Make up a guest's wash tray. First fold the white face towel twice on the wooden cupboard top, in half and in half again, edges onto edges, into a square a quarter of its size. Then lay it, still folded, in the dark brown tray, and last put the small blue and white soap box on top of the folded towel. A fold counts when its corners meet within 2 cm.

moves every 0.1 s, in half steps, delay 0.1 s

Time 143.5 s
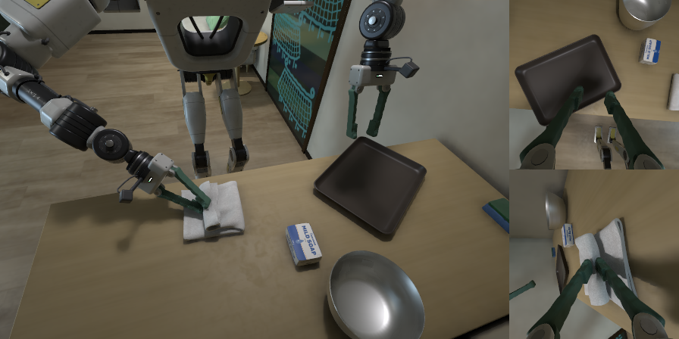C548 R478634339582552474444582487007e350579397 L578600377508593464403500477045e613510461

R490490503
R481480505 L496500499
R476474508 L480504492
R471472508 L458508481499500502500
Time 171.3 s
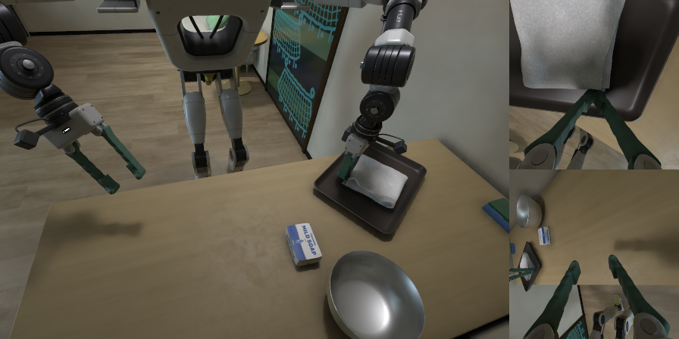C548 R436610338553580474416550480060e334534399 L577638374500600500433500426000e597529438

L497494503
L493488506
L494476504
L496468505
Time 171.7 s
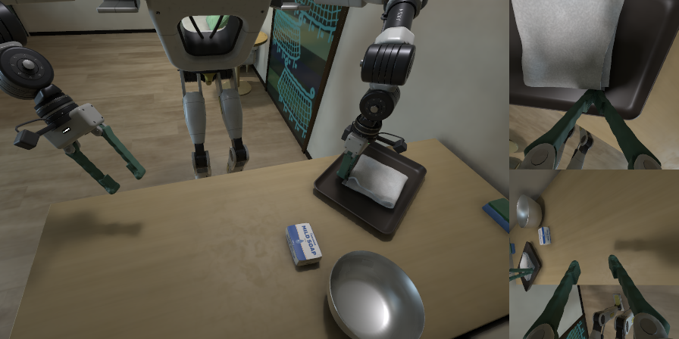C548 R436610338554580474416550480060e334534399 L577637375500600499433499426000e598528438

L497464501
L500470500
L500482500
hold
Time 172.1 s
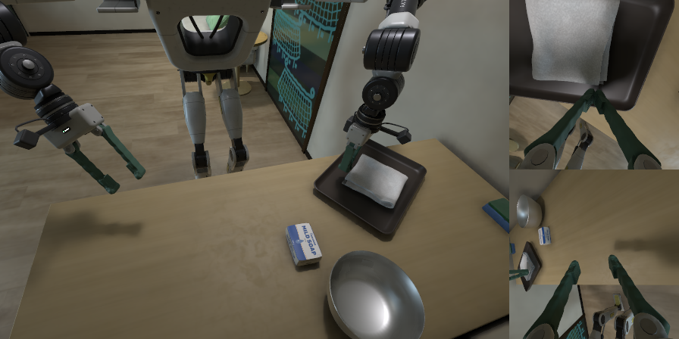C548 R436610338554580474416550480060e334534399 L576630375500600499433499426000e598524439

L500500500
hold
L499504502
L498518506
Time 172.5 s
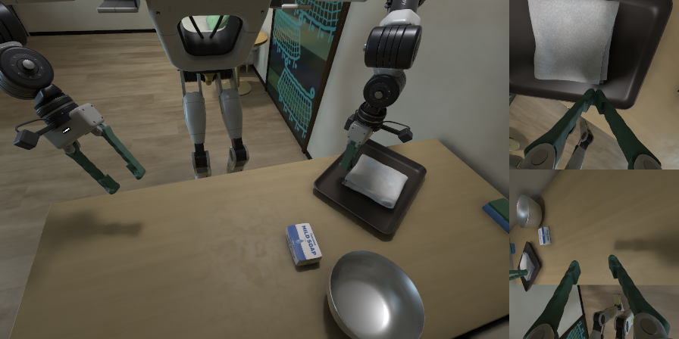C548 R436610338553580474416550480060e334535399 L576629375500600500433500426000e598524439

L496532511
L496534509502498501500
L500530506e498510495
L499524502
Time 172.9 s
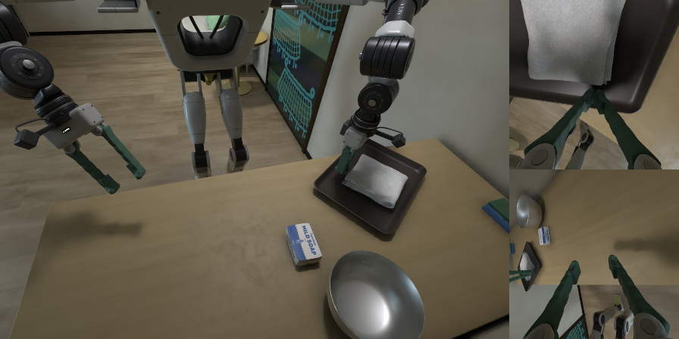C548 R436610338553580474416550480060e334535399 L575636377500600500433500425000e599527439

L500520500
L502512494
L507504492
L509500488
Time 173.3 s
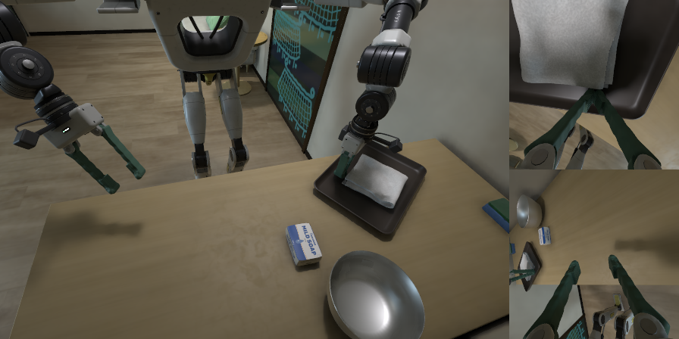C548 R436610338554580474416550480060e333535399 L576639377500600500433500425000e598529438

L509500488
L506500490
L506500491
L504502495
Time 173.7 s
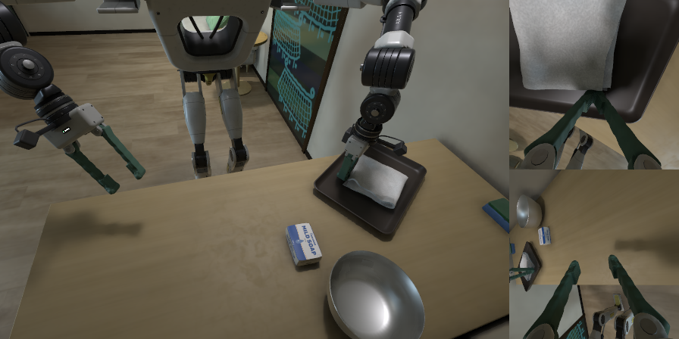C548 R436610338553580474416550480060e334535399 L577639374500600500433500425000e597529437

hold
hold
hold
L503496497499502497500
L505496493
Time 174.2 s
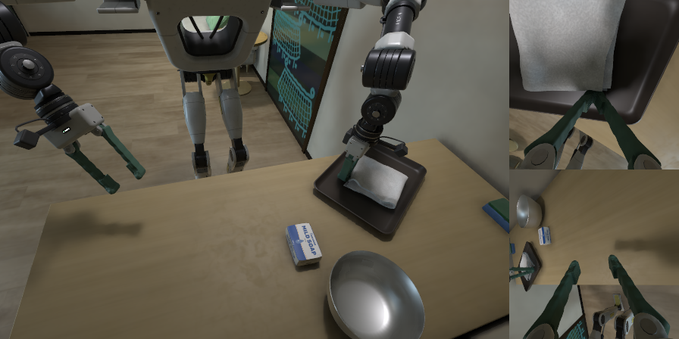C548 R436610338554580474416550480060e334535399 L578639374500600500433500425000e596529437

L502498494
hold
L494496504
L490490509
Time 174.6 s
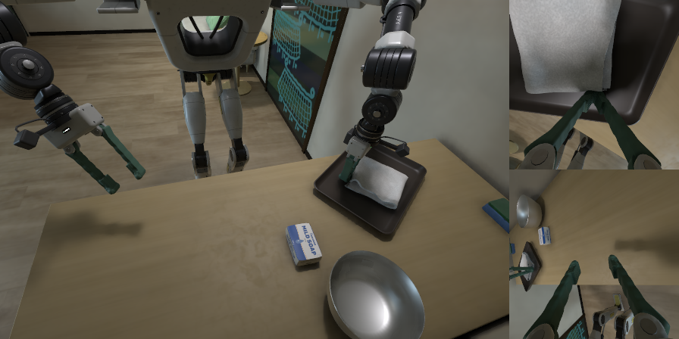C548 R436610338553580474416550480060e334535399 L578639373501600500433500426000e596529436

L493476508
L497464503498500499525
L503452497492500493500
L507448494489500485500
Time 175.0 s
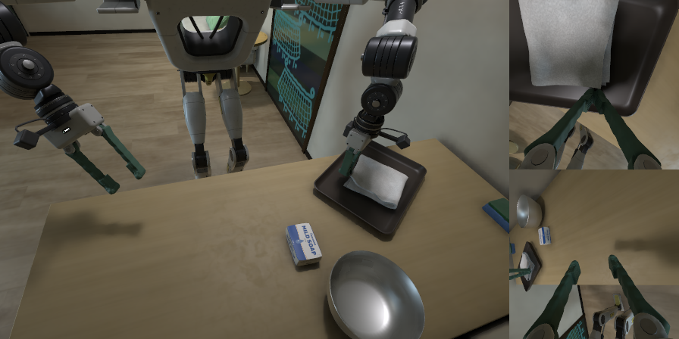C548 R436610338554580474416550480060e333535399 L577632374502600498433500426000e597526438

L505466493492500488500
hold
hold
L502500501500500500500
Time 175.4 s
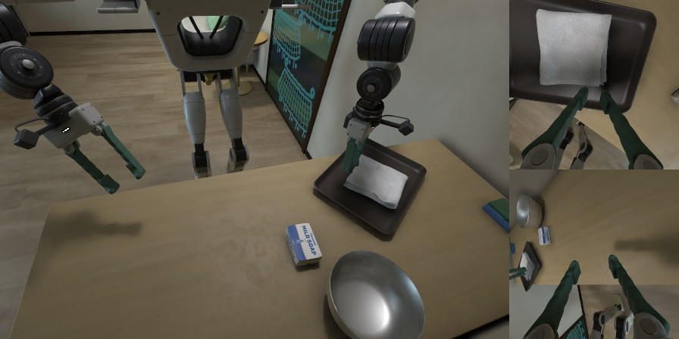C548 R436610338554580474416550480060e333535399 L578627373508599493433500426025e598521440

hold
hold
hold
hold
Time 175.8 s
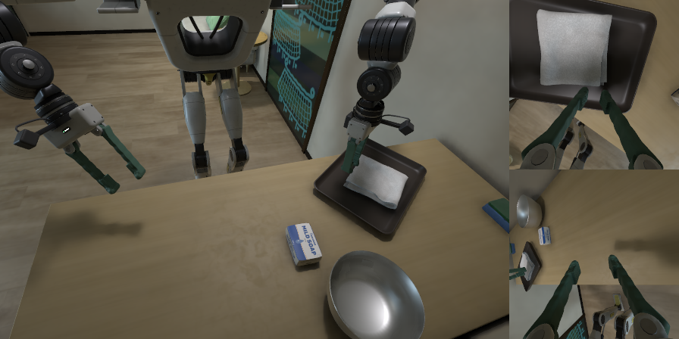C548 R436610338554580474416550480060e334535399 L578626373508599493433500426025e598521440

L513510490503500503485
L525518480505498509475
L531522476507498509500
L531522476507500509500
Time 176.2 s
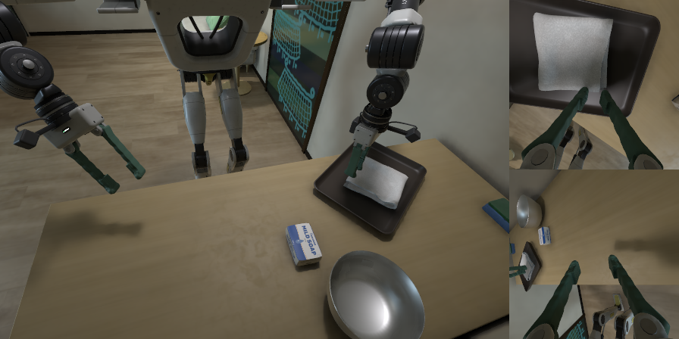C548 R436610338553580474416550480060e334535399 L582629370504600496433500425022e597523439

L522520483506500507500
L513518490503500503500
L506520496
L503518499500500500500
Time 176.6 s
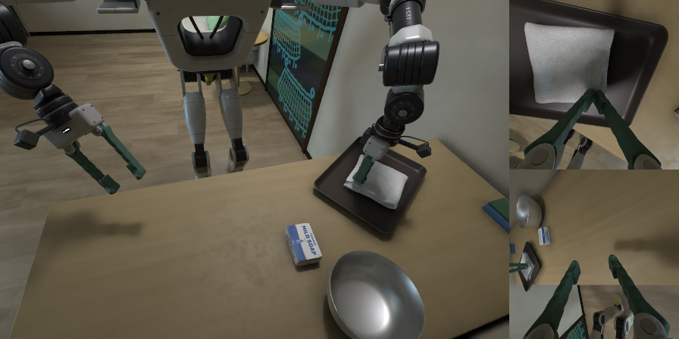C548 R436610338553580474416550480060e334535399 L586634367500600500433500425000e593528435

L501518498
L501518498
L503512497
L505502493
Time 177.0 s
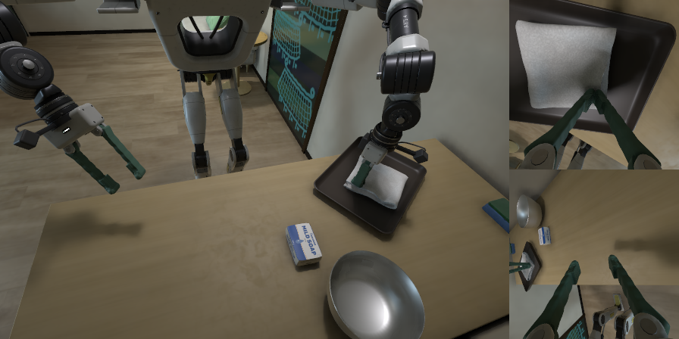C548 R436610338553580474416550480060e334535399 L586637367500600500433500425000e592530434

L508500490
L511502489
L509502488
L506500490
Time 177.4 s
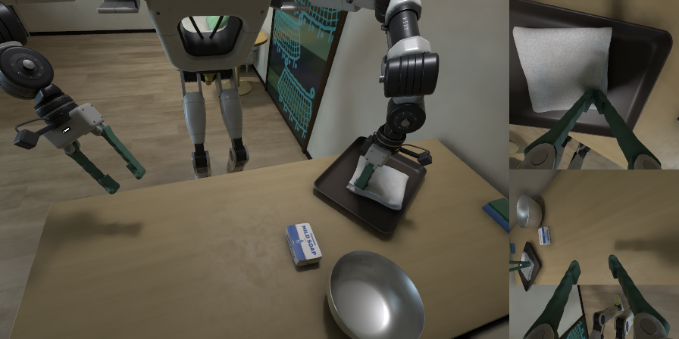C548 R436610338553580474416550480060e334535399 L588637365500600500433500425000e591531432

L504500495
L503500499
L502490501
L500476500500500500510
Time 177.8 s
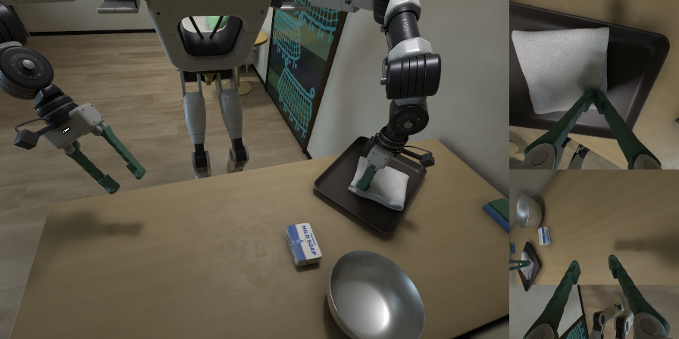C548 R436610338553580474416550480060e334535399 L588637364500600500433500425000e589532431

L496468500497500497500
L491468501494502493540
L483470504488502487540e523464524
L476472506482504480540e526460527
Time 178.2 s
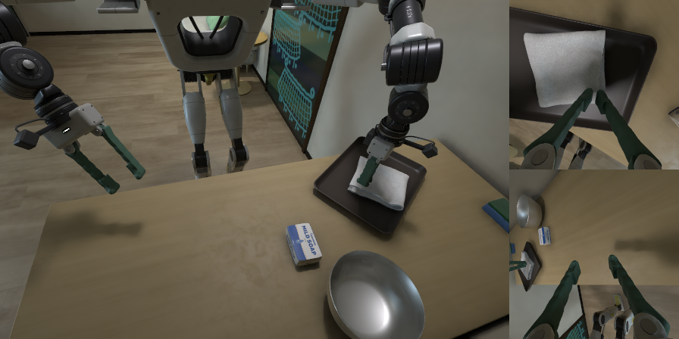C548 R436610338554580474416550480060e333535399 L587631364504600497433500426013e592527434

L472472506478504479540
L471472508478504479536
L472472506480504479500
L474476505484504481500
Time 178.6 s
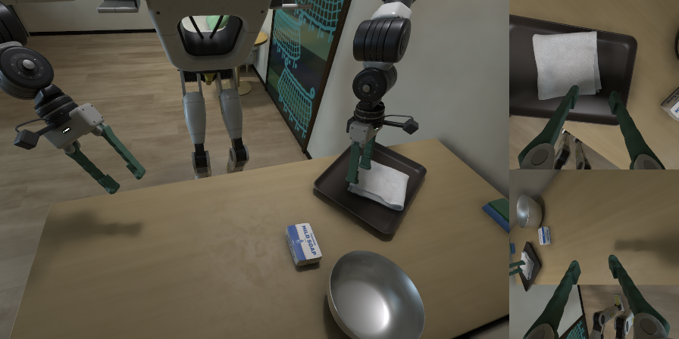C548 R436610338554580474416550480060e334535399 L581624366520596480431499428069e597520439

L484484502490502487500
hold
hold
hold
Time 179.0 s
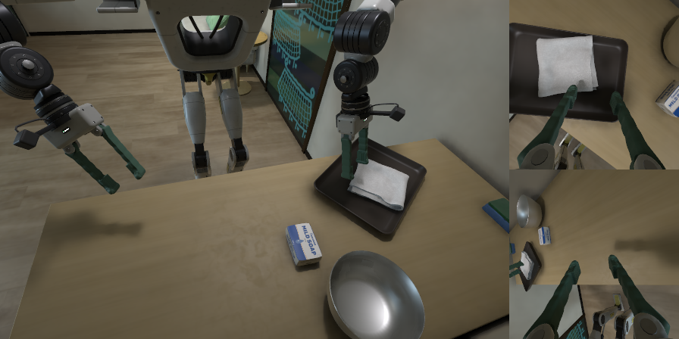C548 R436610338554580474416550480060e334535399 L578621366527593473430500429070e596517439

hold
hold
L482496476498510499506
L462490449494520498514
L447486432493526495500
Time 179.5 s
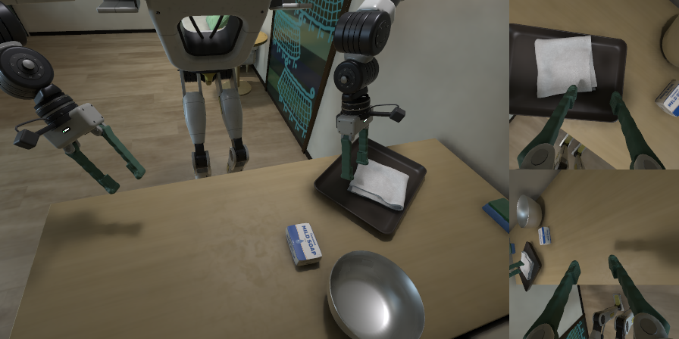C548 R436610338553580474416550480060e333535399 L577621364526593472428499431070e595517438

L438484422493530495519e452494468
L437482420491532494500e448490469
L437480420491532496504e451498470
L437480420491532496500
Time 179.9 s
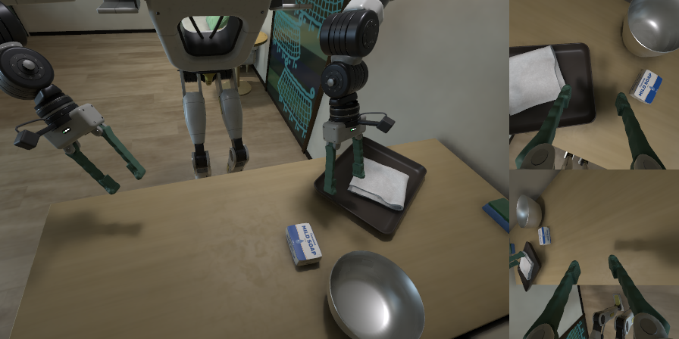C548 R436610338553580474416550480060e334535399 L564618348522590462414499449092e584516431

L438480418489532496500
L439488420489532496500
L440494423491530496500
L448512435493520497500
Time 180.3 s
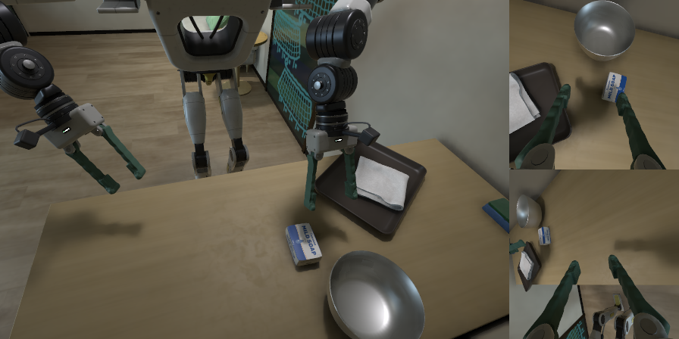C548 R436610338553580474416550480060e334535399 L550614330514587452404500471096e574518426

L458532447496508499500
L468540460
R500500500501500498500 L477538470
L489522485
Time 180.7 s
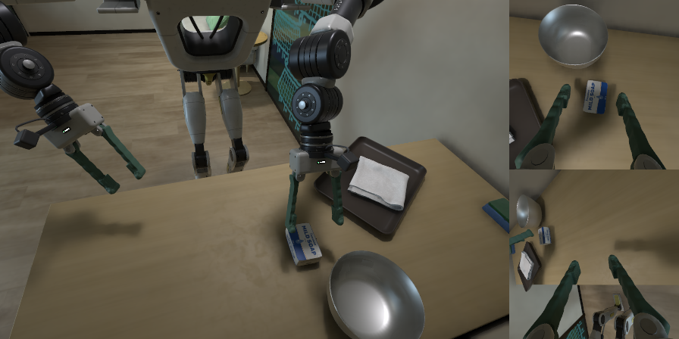C548 R436610338553580474416550480060e334535399 L540619318511585449402500480096e561525420

L497506497
L502500501
hold
L500502500
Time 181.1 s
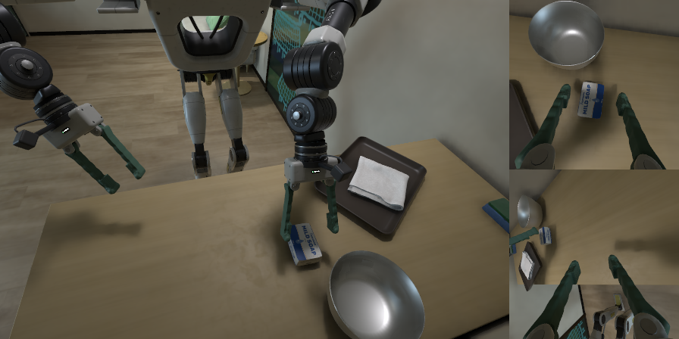C548 R436610338554580474416550480060e333535399 L538622316511585449402500480096e558528419

hold
hold
L500502500
hold
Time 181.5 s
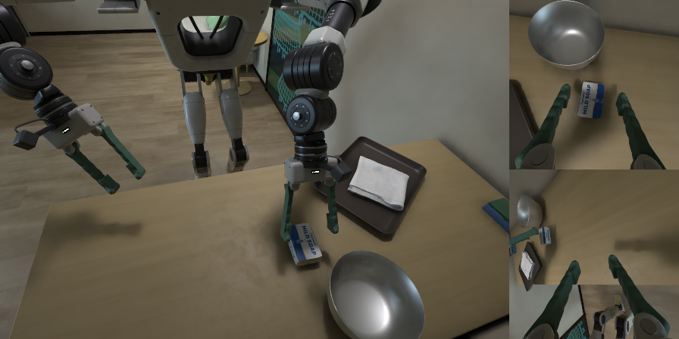C548 R436610338554580474416550480060e333535399 L538622316511585448402500480096e558528419

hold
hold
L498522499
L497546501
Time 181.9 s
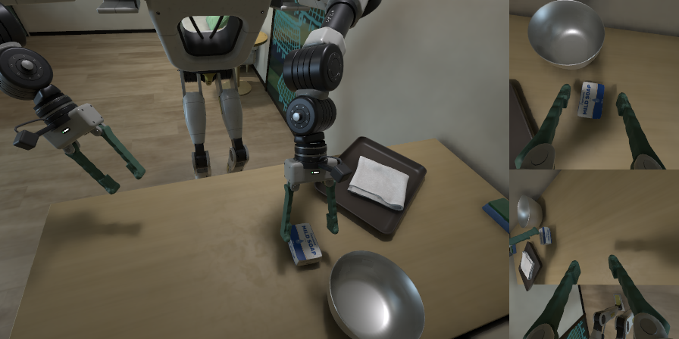C548 R436610338554580474416550480060e333535399 L538623315511585448402500480096e558529419

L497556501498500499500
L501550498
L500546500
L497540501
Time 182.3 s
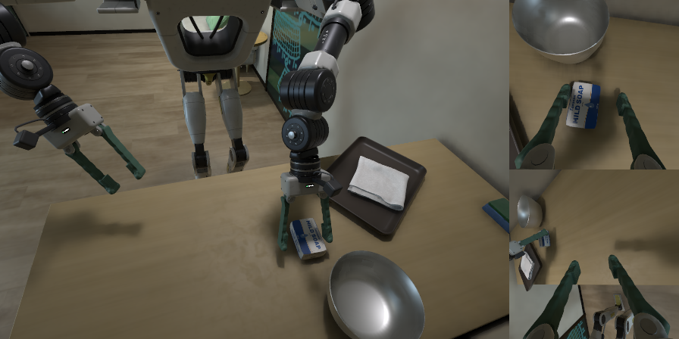C548 R436610338554580474416550480060e333535399 L538634315511585448402500480096e557536418

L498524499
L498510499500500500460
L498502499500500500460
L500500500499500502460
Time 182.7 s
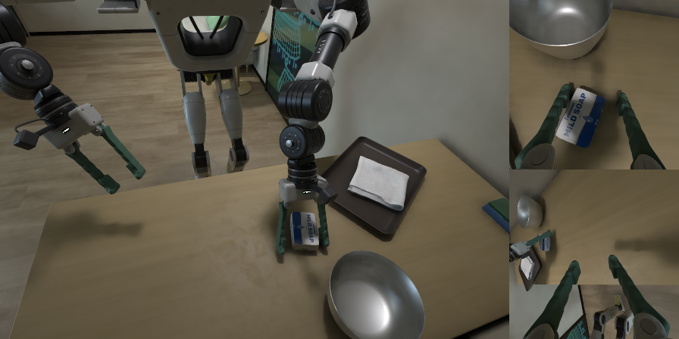C548 R436610338554580474416550480060e333535399 L538638316511585448402501480094e556540417

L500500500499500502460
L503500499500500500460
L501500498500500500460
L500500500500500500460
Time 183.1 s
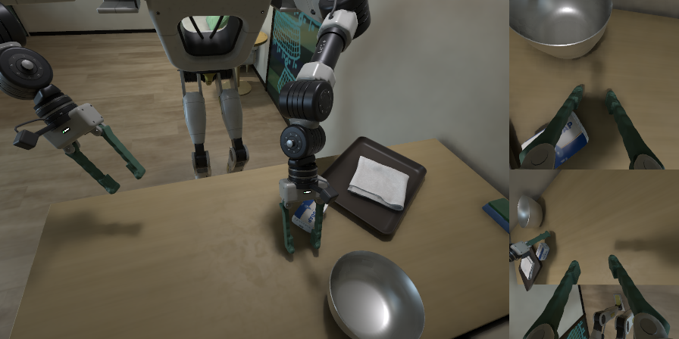C548 R436610338554580474416550480060e333535399 L538638315511585448402500480041e556540418

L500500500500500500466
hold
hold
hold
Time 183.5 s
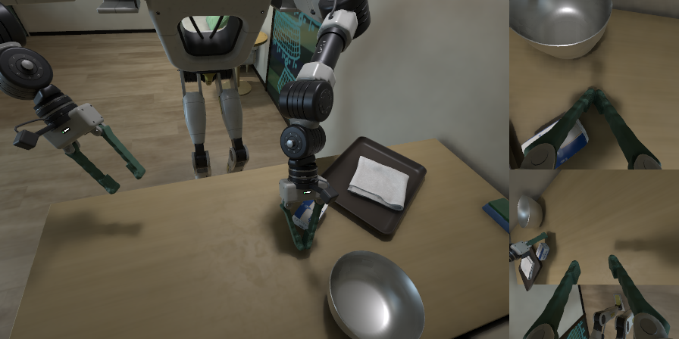C548 R436610338554580474416550480060e333535399 L538638315511585448402500480000e556540418

hold
L499474504500500500535
L499448508500502500540
L502444516501508498540
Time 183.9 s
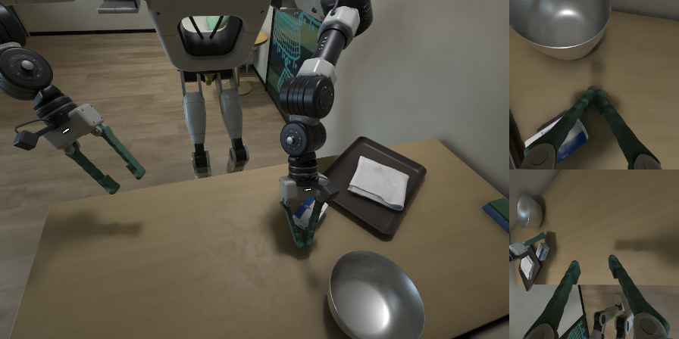C548 R436610338554580474416550480060e333535399 L537635316511585448402500480000e557538418

L504460523504514500540
L506474524506522500540
L506486524507530498540
L506494528507534498528
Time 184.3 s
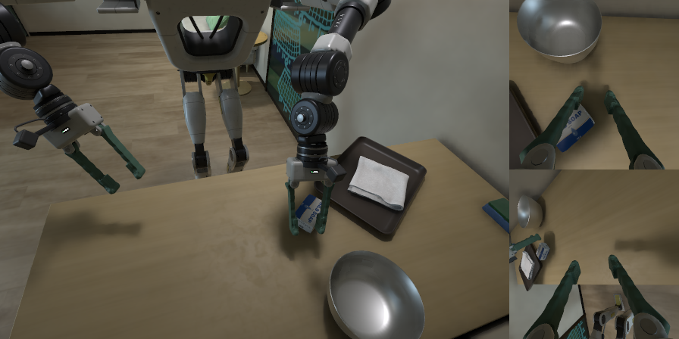C548 R436610338554580474416550480060e333535399 L538627321504586449400501493051e565529420

L509494531509536499527
L511494532509536499500
L510494530506534500515
L509498531507534498500
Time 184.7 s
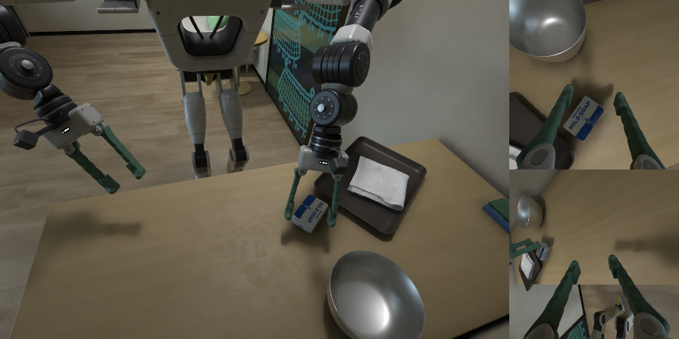C548 R436610338554580474416550480060e333535399 L540625328493589454402503521088e574525424

L510496530509534499500
L509496531509534499500
L509496531507534498500e523496513
L511496532507534498500e526504510
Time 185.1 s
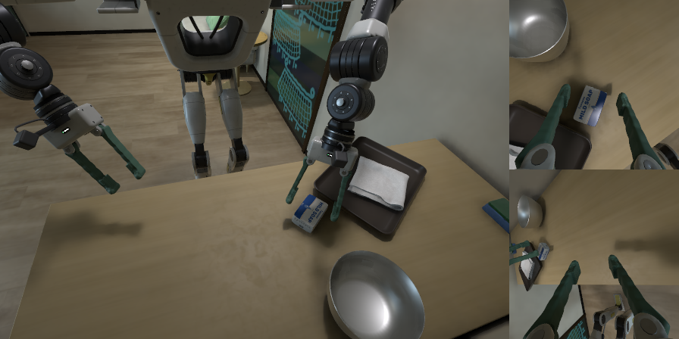C548 R436610338554580474416550480060e333535399 L543624335483591463411502546096e580522428

L510496530509532499500
L506498517506518500500
L500498504502506501500
hold
